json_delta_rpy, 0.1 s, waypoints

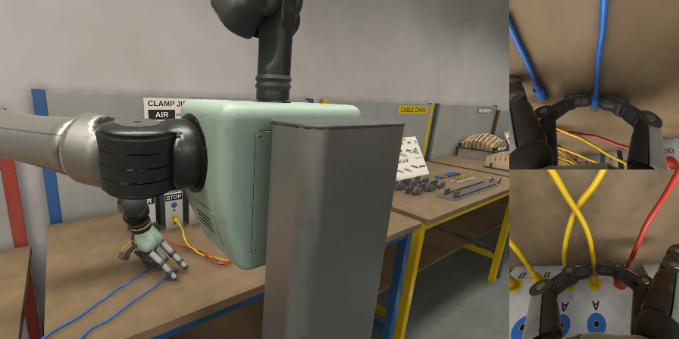R 631 -251 41, 25 4 -97, -9 100 2, 4, tips 0 -12 129, 23 102 130, 0 10 131, -23 102 130. L 447 123 1, 8 -25 -96, 88 48 -5, 7, tips 0 15 128, 23 -101 130, 0 -10 130, -23 -102 130. Base. Camera -389 336 527, 80 -55 -25, -56 -83 4

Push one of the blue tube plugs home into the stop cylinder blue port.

{"right": {"position": {"x": -0.1, "y": 0.1, "z": -3.1}, "thumb": {"thumb_x": 0.0, "thumb_y": 0.3, "thumb_z": 0.0}, "index": {"index_x": 0.0, "index_y": 0.4, "index_z": -0.4}, "middle": {"middle_x": 0.0, "middle_y": 0.0, "middle_z": 0.5}, "ring": {"ring_x": 0.0, "ring_y": -0.1, "ring_z": -0.9}}, "left": {"position": {"x": 0.2, "y": -0.1, "z": -0.7}, "rotation": {"roll": 0.2, "pitch": -0.1, "yaw": 0.4}, "grip": 0.00, "thumb": {"thumb_x": 0.0, "thumb_y": -14.7, "thumb_z": -9.2}, "index": {"index_x": 0.0, "index_y": 0.2, "index_z": 0.1}, "middle": {"middle_x": 0.0, "middle_y": 24.1, "middle_z": -17.5}, "ring": {"ring_x": 0.0, "ring_y": -1.8, "ring_z": -1.2}}}
